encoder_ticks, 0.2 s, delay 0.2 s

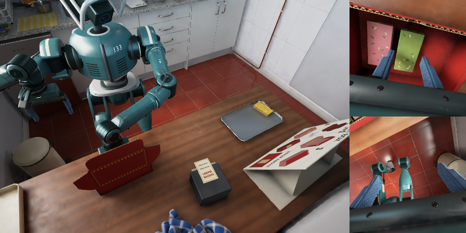R joints 94 55 -62 121 -71 115 -110, 348 -228 1081, 0 0 -100, 0 -100 0, 110. L joints 86 1 -87 61 -95 91 -111, 529 -35 908, 0 0 -100, -17 99 0, 51. Torso joints 357. Base. Camera 969 46 1637, -63 21 -75, 31 95 1
3121,2679,1340,3420,1245,3358,797,110,3030,2058,1061,2739,969,3083,790,51,357,0,0,2048

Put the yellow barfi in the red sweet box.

3121,2679,1339,3420,1245,3358,798,110,3071,2068,1083,2752,994,3122,793,55,356,0,0,2048
